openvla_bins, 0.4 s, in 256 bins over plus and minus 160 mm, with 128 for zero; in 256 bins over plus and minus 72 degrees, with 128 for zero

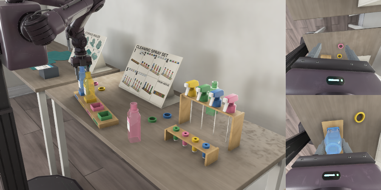R -352 -107 1630, 0 92 39, 89 -19 42, 50. L -436 -310 1830, 0 92 40, 88 -19 43, 80. Base. Camera 679, 0 -92 -40

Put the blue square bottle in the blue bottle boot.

128 128 128 128 128 128 180 128 128 128 128 128 128 186 128 128 128
